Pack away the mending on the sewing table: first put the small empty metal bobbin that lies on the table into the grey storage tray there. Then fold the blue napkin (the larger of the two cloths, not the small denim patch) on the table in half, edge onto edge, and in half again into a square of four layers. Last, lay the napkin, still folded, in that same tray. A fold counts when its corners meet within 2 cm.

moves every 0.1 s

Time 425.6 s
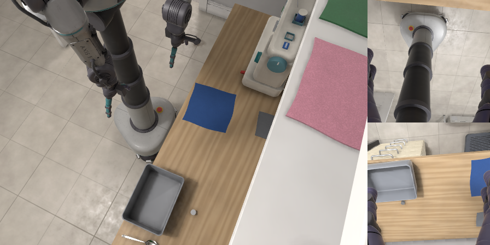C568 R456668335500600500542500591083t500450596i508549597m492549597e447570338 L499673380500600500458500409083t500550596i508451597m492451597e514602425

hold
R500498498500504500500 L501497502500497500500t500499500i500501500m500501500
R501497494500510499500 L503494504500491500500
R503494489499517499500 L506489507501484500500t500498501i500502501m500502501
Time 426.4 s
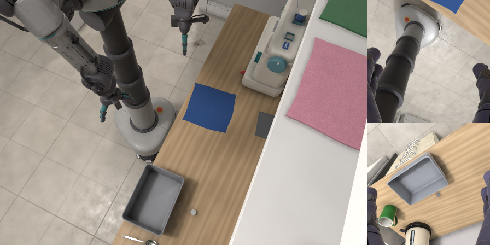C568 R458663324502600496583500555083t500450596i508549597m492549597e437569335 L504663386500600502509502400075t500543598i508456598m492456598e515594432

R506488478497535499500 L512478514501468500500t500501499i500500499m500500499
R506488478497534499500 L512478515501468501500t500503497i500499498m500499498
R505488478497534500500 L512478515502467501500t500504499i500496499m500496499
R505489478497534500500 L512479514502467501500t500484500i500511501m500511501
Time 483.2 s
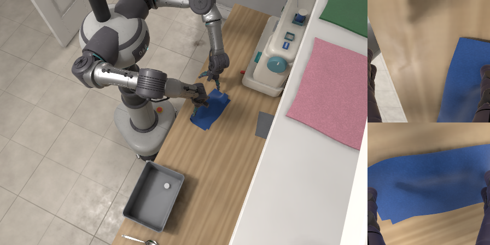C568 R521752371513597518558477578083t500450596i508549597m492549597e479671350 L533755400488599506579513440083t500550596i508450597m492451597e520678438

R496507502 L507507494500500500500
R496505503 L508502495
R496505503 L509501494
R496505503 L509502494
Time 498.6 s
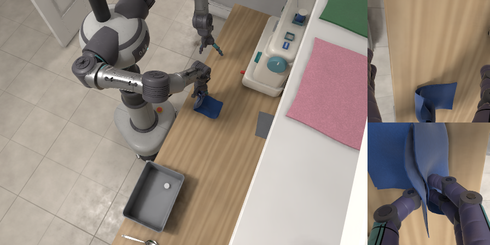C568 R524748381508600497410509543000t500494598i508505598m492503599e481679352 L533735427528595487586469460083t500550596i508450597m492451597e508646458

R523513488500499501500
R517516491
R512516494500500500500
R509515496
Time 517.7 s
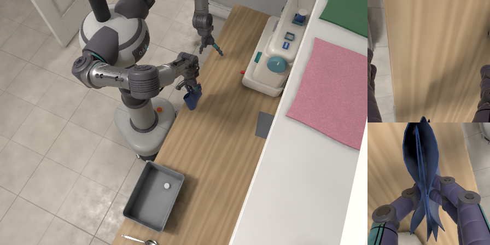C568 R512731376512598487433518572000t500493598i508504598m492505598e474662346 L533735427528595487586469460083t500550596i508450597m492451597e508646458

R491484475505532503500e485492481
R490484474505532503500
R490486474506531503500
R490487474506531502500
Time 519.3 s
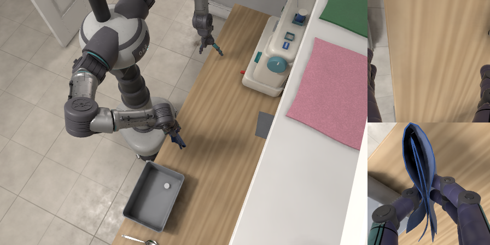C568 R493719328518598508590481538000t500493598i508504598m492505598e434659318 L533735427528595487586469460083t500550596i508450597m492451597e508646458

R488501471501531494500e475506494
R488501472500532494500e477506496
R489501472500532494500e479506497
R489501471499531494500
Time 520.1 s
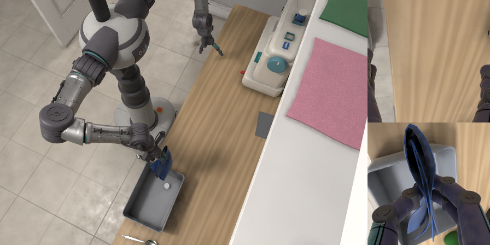C568 R484720303532593480579462451000t500493598i508504598m492505598e417664315 L533735427528595487586469460083t500550596i508450597m492451597e508646458

R489501472496532496500
R489500472495532496500
R489501472494531496500
R490501472494531497500e508498500
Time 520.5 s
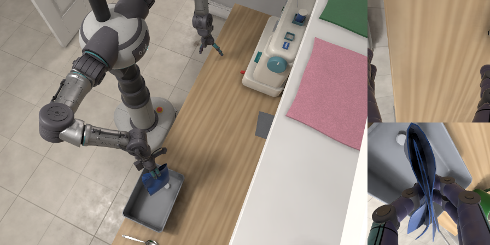C568 R479721290523589460546454424000t500493598i508504598m492505598e418663315 L533735427528595487586469460083t500550596i508450597m492451597e509646458

R490501472494532497500
R490501472494532498500
R490501472494532499500
R490501472494531500500
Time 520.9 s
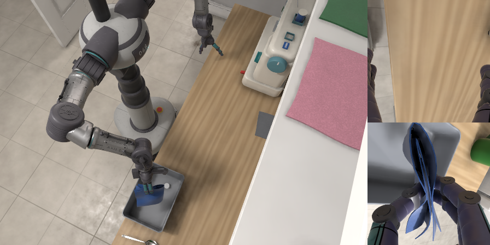C568 R475721279506585447510447416000t500493598i508504598m492505598e425662315 L533735427528595487586469460083t500550596i508450597m492451597e508646458

R491501473494529500500
R492501476494527501500
R494500482496521501500
R496500488497513501500
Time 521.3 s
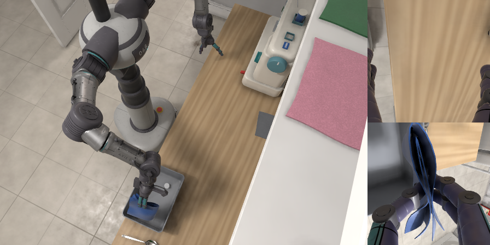C568 R471722268481580443476440424000t500493598i508504598m492505598e436663316 L533735427528595487586469460083t500550596i508450597m492451597e508646458

R497500494498506500500
hold
R500500500500500500500
hold
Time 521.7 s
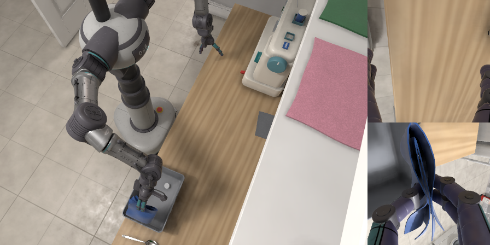C568 R470722265477579443469438428000t500493598i508504598m492505598e437664316 L533735427528595487586469460083t500550596i508450597m492451597e508646458

hold
hold
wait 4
R501507503499501501500e501506498
R502517505498501501500e506508498
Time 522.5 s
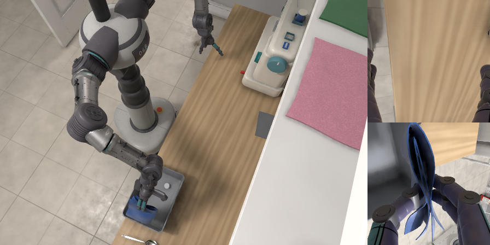C568 R470723266476578443470438428000t500493598i508504598m492505598e437665316 L533735427528595487586469460083t500550596i508450597m492451597e508646458

R504528508497500501500e513510500
R505535509496500502500e518514501
R504536508496500502500e519517501
R503533506497500501500e517518501
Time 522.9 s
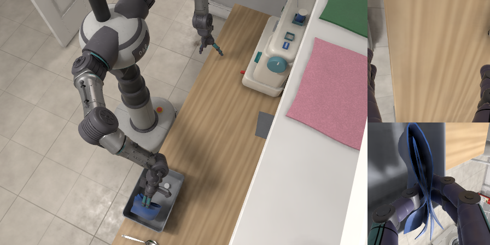C568 R472737269474574439471433431000t500493598i508504598m492505598e444671316 L533735427528595487586469460083t500550596i508450597m492451597e509646458

R502530505498500500500e513518501
R502527506
R504520509502500499500
R505515511505500498500
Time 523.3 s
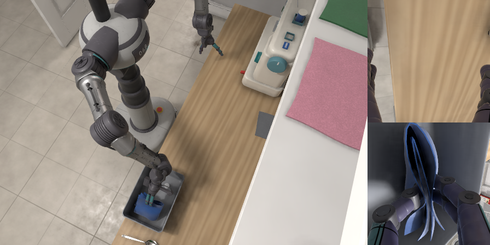C568 R473748272474574438471433432000t500493598i508504598m492505598e449677317 L533735427528595487586469460083t500550596i508450597m492451597e508646458

R504512511507500497500
R504510511507500497500
R504510510508500497500
R504511509509500496500
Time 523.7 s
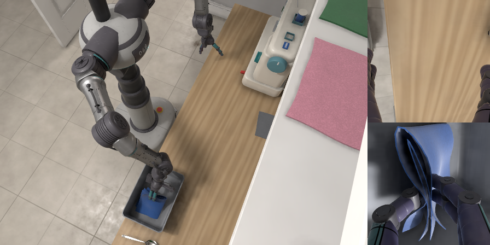C568 R475754277477581446468442425000t500493598i508504598m492505598e450679316 L533735427528595487586469460083t500550596i508450597m492451597e508646458

R503510508508500496500
R502507506506500498500
R501504503503500499500t500513493i500491495m500490495
Rt500508496i500495497m500495497
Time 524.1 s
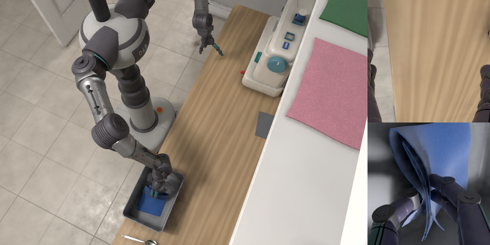C568 R476757279480587454466450420000t500493598i508504598m492505598e449681316 L533735427528595487586469460083t500550596i508450597m492451597e508646458

Rt500500498i500502498m500501498
R500499500501500500500t500503499i500499499m500499499
Rt500500498i500502499m500502499
R500500501t500501498i500501499m500501499
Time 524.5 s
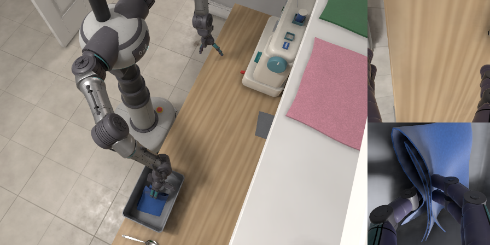C568 R476757279480587455466451420002t500492597i508506597m492506597e449681316 L533735427528595487586469460083t500550596i508450597m492451597e508646458

Rt500497498i500505499m500504499
Rt500499499i500502500m500501500
Rt500496500i500504500m500504500
hold
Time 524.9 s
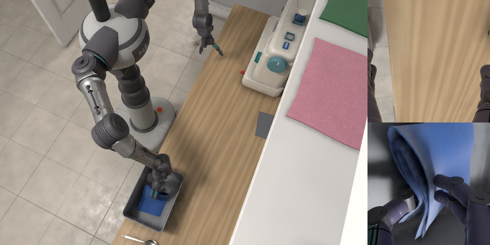C568 R476757280480587455466451420007t500491595i508509597m492509597e449681316 L533735427528595487586469460083t500550596i508450597m492451597e508646458

R500500501501500499500t500494501i500505500m500506500
Rt500498500i500502500m500502500
Rt500496500i500505500m500505500
Rt500498500i500502500m500502500
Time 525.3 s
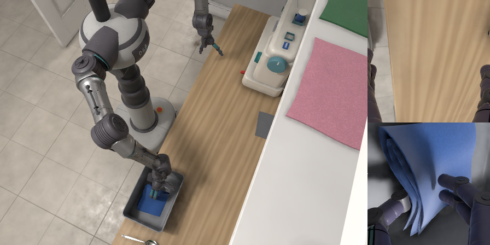C568 R476757280481588456466452419017t500486596i508514597m492514597e449681316 L533735427528595487586469460083t500550596i508450597m492451597e508646458

R500500500t500495500i500505500m500505500
Rt500493500i500507500m500507500
Rt500493500i500507500m500507500
hold
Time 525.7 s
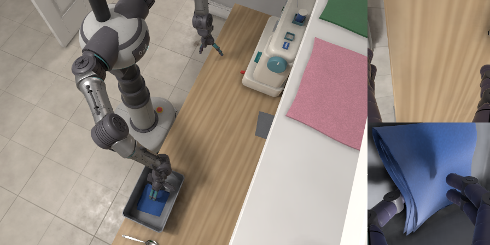C568 R476757280481588456466452419030t500479596i508520597m492520597e449681316 L533735427528595487586469460083t500550596i508450597m492451597e508646458

Ri500503500
hold
R500499501t500498500i500502500m500502500
R502497504501500499500
R503494507503500499500i500502500
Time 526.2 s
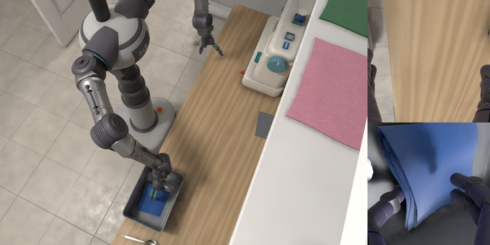C568 R477757281482588457465453419035t500476596i508523597m492523597e448680316 L533735427528595487586469460083t500550596i508450597m492451597e508646458

R504490509503500499500t500498500i500502500m500502500
R504486509503499499500
R503478507503499498500t500496500i500504500m500504500
R501471504503500499500t500498500i500502500m500502500e485485497
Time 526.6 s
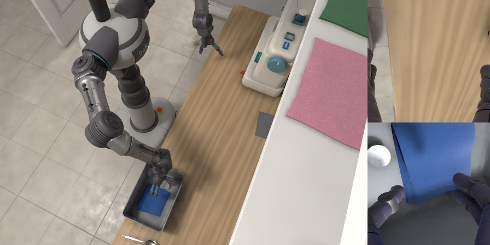C568 R479749284484591461465458416040t500474596i508525597m492525597e446675315 L533735427528595487586469460083t500550596i508450597m492451597e508646458

R501467503503500499500t500496500i500505500m500505500
R501465503503500499500t500499500i500502500m500502500
R501464502503500499500t500496500i500504500m500504500
R501464502503500499500t500498500i500501500m500501500
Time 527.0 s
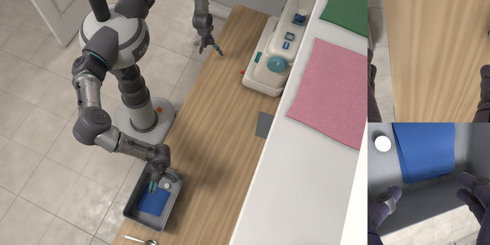C568 R479734285485593465465462415046t500471596i508529597m492529597e439668315 L533735427528595487586469460083t500550596i508450597m492451597e509646458

R500467502503500499500t500495500i500504500m500504500
R500471502503501499500t500499500i500501500m500501500
R501478502502501499500t500496500i500504500m500505500
R501485501501500499500t500496500i500505500m500505500
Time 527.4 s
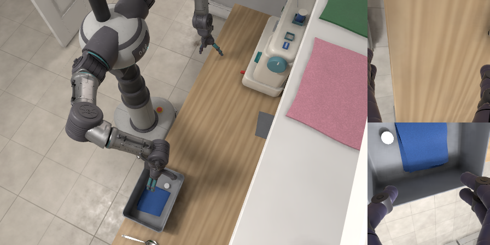C568 R479723286487594468464466413052t500467596i508531597m492532597e436663316 L533735427528595487586469460083t500550596i508450597m492451597e509646458

R500492501
hold
hold
hold
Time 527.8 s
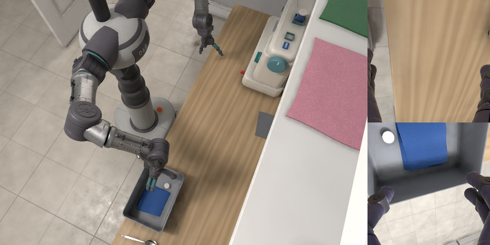C568 R479721286487594469464466413059t500465596i508535597m492535597e435662316 L533735427528595487586469460083t500550596i508450597m492451597e509646458

hold
R500500500
hold
hold
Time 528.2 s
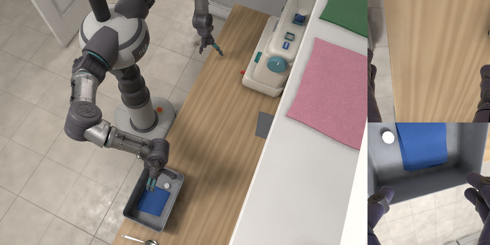C568 R479721286487594469464466413059t500464596i508535597m492535597e435662316 L533735427528595487586469460083t500550596i508450597m492451597e509646458

done
